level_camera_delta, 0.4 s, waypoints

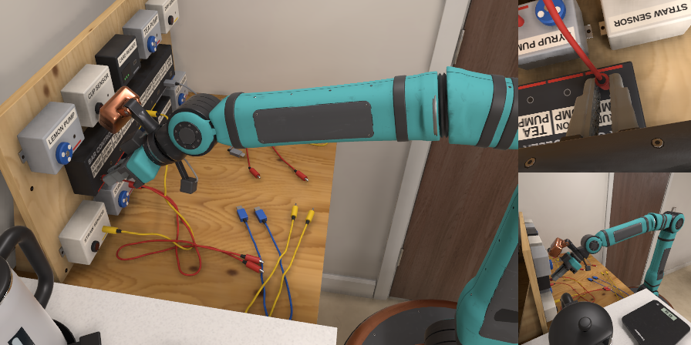R -276 582 682, -78 61 14, -18 0 -98, 12. Camera 738, -1 65 76, 100 1 0

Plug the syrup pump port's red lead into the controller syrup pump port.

R491500502500500501488
